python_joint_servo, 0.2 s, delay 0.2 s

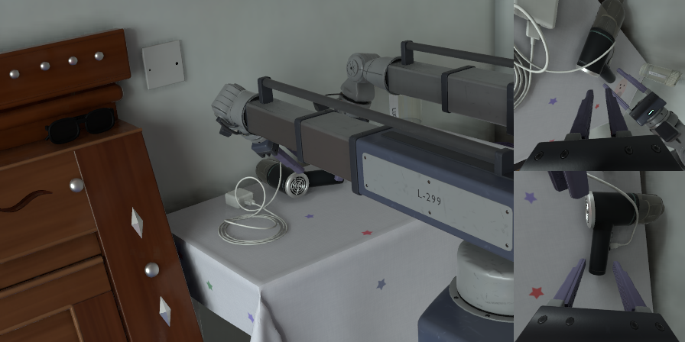R joints 2 135 135 12 -74 101, 785 -141 41, 28 20 -94, 94 -27 22, 52. L joints -3 131 151 43 -81 -151, 760 -31 94, 12 -69 -72, 45 -61 65, 22. Torso joints 475. Camera -533 888 678, 79 -50 -35, -56 -82 -10
right.servo_j([0.027, 0.135, 0.135, 0.217, -1.297, 1.761])
right.gripper.move(0.052)
left.servo_j([-0.056, 0.131, 0.151, 0.756, -1.415, -2.628])
left.gripper.move(0.022)
torso.move(0.475)

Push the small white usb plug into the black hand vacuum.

right.servo_j([0.031, 0.133, 0.133, 0.230, -1.285, 1.753])
left.servo_j([-0.051, 0.131, 0.150, 0.776, -1.415, -2.634])
torso.move(0.524)
